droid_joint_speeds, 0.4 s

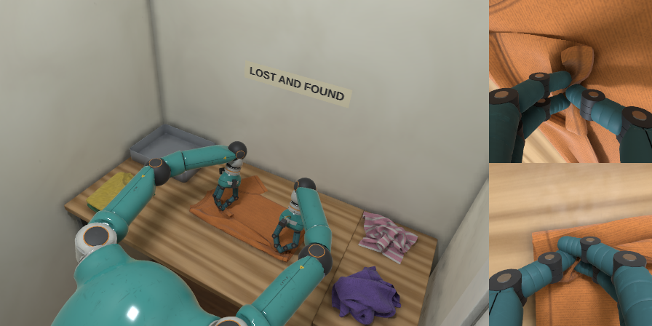R joints 117 39 -78 52 112 -111 -47, 554 -112 825, -49 0 -87, 0 100 0, 0, tips 0 -3 142, 12 -3 141, -12 9 145. L joints 117 46 -77 55 -75 106 6, 595 175 827, -33 0 -94, 82 -50 -29, 0, tips 0 5 141, 12 -7 145, -12 -7 145. Torso joints 331. Base. Camera -229 -465 1885, 65 43 -63, 58 -81 4

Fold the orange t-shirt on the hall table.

[0.06, 0.09, -0.12, 0.08, 0.09, 0.06, -0.02, 0.78, 0.000, -0.094, 0.033, 0.000, 0.079, 0.021, 0.000, 0.077, 0.022, 0.02, 0.08, 0.01, 0.21, -0.10, -0.19, 0.11, 0.88, 0.000, 0.071, 0.028, 0.000, -0.063, 0.021, 0.000, -0.063, 0.021, -0.004, 0.000, 0.000, 0.000]
